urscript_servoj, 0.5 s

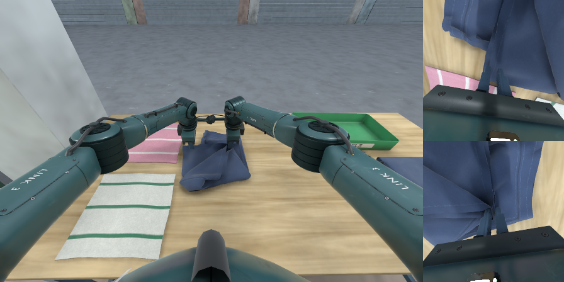R joints 77 0 -94 29 -98 69 -59, 651 -82 844, 17 0 -99, 99 -1 17, 11. L joints 76 1 -92 31 79 -69 -59, 650 86 842, 17 0 -98, -98 1 -17, 15. Torso joints 413. Base. Head 0 42. Camera 113 0 1347, 74 0 -67, 0 -100 0
servoj([1.3473, 0.0006, -1.6373, 0.5004, -1.7058, 1.1965, -1.0275]) # right
rq_move(230) # right
servoj([1.3322, 0.0233, -1.5973, 0.5364, 1.3835, -1.1979, -1.0269]) # left
rq_move(221) # left
set_torso([0.413])
set_base([0.000, 0.000, 0.0000])
set_head([-0.0013, 0.7339])

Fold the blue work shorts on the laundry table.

servoj([1.3470, 0.0128, -1.6580, 0.5240, -1.7585, 1.0769, -0.9835]) # right
rq_move(209) # right
servoj([1.3260, 0.0022, -1.6051, 0.4967, 1.3277, -1.0877, -1.0180]) # left
rq_move(195) # left
set_base([0.000, 0.000, 0.0002])
